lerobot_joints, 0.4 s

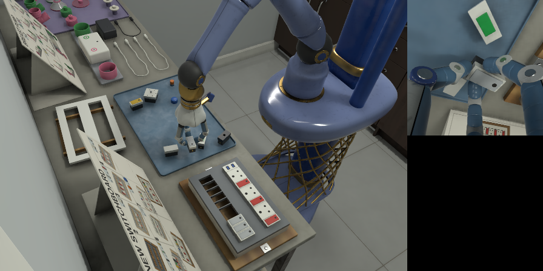R joints 15 33 21 105 -16 44 -65, 517 11 69, 0 0 -100, 18 98 0, 18, tips 0 -13 146, 17 10 146, -17 9 146. Torso joints 523. Base. Camera 891 677 927, -36 -57 -74, -87 49 5
{"j1.pos": 14.7, "j2.pos": 33.2, "j3.pos": 20.6, "j4.pos": 105.2, "j5.pos": -16.0, "j6.pos": 44.1, "j7.pos": -65.5, "grip.pos": 13, "thumb_x.pos": 0.0, "thumb_y.pos": -12.7, "thumb_z.pos": 146.1, "index_x.pos": 16.5, "index_y.pos": 9.6, "index_z.pos": 146.2, "middle_x.pos": -17.1, "middle_y.pos": 9.2, "middle_z.pos": 146.0, "t1.pos": 523.3, "forward.pos": 0.0, "left.pos": 0.0, "turn_left.pos": 0.0}

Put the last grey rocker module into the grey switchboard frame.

{"j1.pos": 14.0, "j2.pos": 31.2, "j3.pos": 25.0, "j4.pos": 102.0, "j5.pos": -16.7, "j6.pos": 50.4, "j7.pos": -73.7, "grip.pos": 2, "thumb_x.pos": 0.0, "thumb_y.pos": -6.2, "thumb_z.pos": 142.9, "index_x.pos": 7.5, "index_y.pos": 4.3, "index_z.pos": 141.6, "middle_x.pos": -8.1, "middle_y.pos": 4.6, "middle_z.pos": 142.2, "t1.pos": 523.2, "forward.pos": 0.0, "left.pos": 0.0, "turn_left.pos": 0.0}
